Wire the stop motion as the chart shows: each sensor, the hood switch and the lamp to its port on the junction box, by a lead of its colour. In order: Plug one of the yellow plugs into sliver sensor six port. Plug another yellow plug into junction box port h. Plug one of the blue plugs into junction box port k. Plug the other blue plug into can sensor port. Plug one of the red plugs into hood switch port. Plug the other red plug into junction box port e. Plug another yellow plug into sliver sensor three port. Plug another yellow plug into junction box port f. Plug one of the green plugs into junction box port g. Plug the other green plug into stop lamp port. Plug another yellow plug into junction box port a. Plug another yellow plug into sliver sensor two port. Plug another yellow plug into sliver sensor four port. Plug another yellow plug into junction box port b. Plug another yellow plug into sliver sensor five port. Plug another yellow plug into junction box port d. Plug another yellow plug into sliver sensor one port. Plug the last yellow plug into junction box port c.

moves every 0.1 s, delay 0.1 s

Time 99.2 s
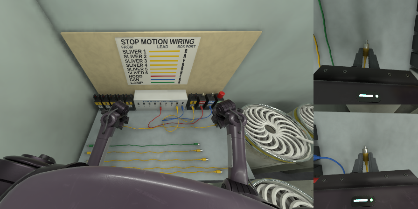C551 R600657332526596505513501401013e571622244 L440659331474597504512500599013e434624244 E510552

R470486503500484500500 L492496504500515500500
R470486503500484500500 L492496504500514500500
R470487503500484500500 L492496504500514500500
R470487503500484500500 L493495505501514500500e508501502
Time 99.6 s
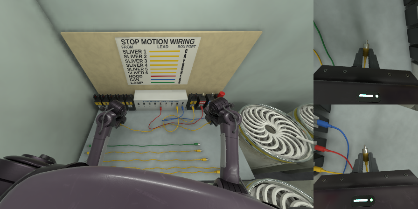C551 R585650334524596511540501408013e564623245 L437657334476597509537500593013e435624243 E510552

R470486503500484500500 L493495505501514500500
R470485503500485500500 L493495504500515501500
R470486503500485500500 L493495503500515501500
R470488504500484500500e481498509 L493495504500514500500
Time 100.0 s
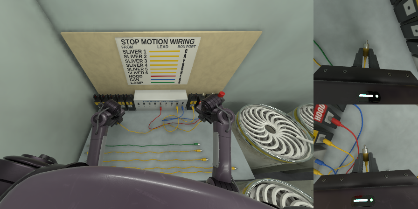C551 R572644336521596517561501421013e557623246 L433655336479596515557500582013e439625243 E510552

R471491506500485500500 L493495504500514500500
R470496508499485500500 L494495504500514500500
R469501509499485501500 L494495504500514500500
R470503510500486501500 L494497506500515500500
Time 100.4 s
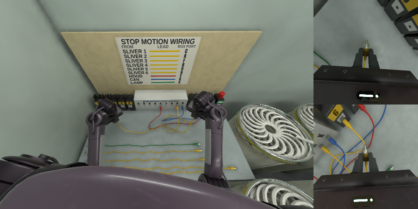C551 R559641339517596521578500438013e551622249 L431653338483597519574500567013e444625244 E510552

R470504511501486500500 L495499509500515500500
R469504511501486500500 L496500510500514500500
R469504510500486501500 L496499511500514501500
R468504510500486501500 L495500511500514501500
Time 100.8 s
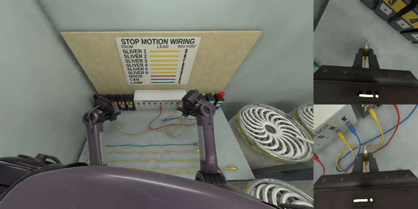C551 R546642343512596523589500454013e549621252 L428653342487597522586500551013e449625248 E510552

R468504510500486500500e503496510 L495501510501514500500
R468503509500485500500 L497501511501515500500
R470503508501485500500e502496509 L497500511500515500500
R473507511501487501500 L496500511500514500500
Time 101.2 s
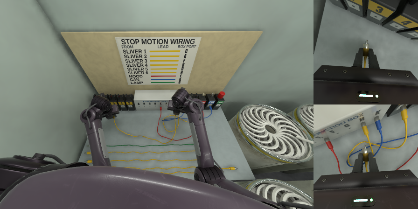C551 R530645349506597525597500478013e549619256 L426654348493596525596500528013e452624254 E510552

R477512514500488501500 L496500511500514500500
R481516517500489500500 L496501512500513500500
R486519517500491500500 L497501514500510500500
R493515514500495501500 L498500513500506501500
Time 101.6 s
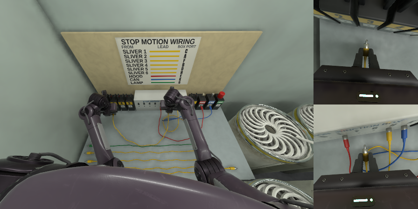C551 R520649354501597526600500495013e550616263 L424654353498597526600500509013e454623262 E510552

R498508510 L499499510
R500503505 L501499504
L501499500
hold
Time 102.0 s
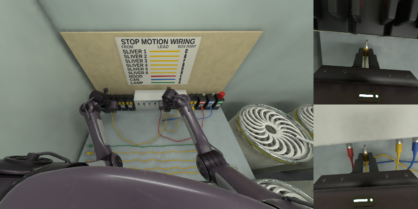C552 R517655360499597525600500501013e552613267 L424655358499597526600500501013e451622266 E510552

hold
hold
hold
R502499499 L501498499
L502498499
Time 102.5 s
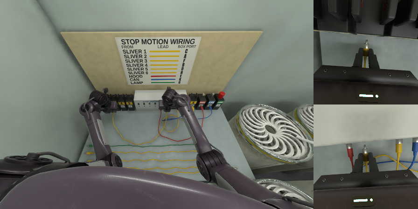C552 R517655361499597526600500501013e552613267 L423655358499597526600500502013e451622266 E510552

L502498499
hold
hold
R501499500 L501499501
R502499501 L501499503
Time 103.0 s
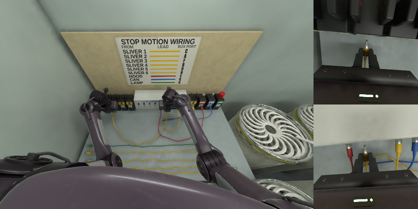C552 R517655361499597526600500501013e553613267 L424655358499597526600500502013e451622266 E510552

R502498501 L500499504
L500499503
hold
L501498499
